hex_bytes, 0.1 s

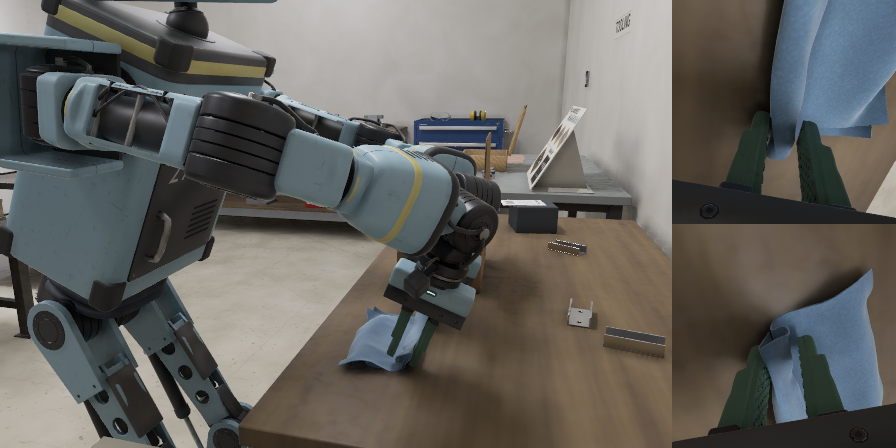R 92 354 715, -33 94 10, -90 -34 28, 22. L 141 355 871, -33 94 11, -90 -34 27, 22. Base. Camera 378, 0 23 97, 100 1 0

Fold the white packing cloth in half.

7FE7FF7F9800800800CC8800800800800800800CBC800800800
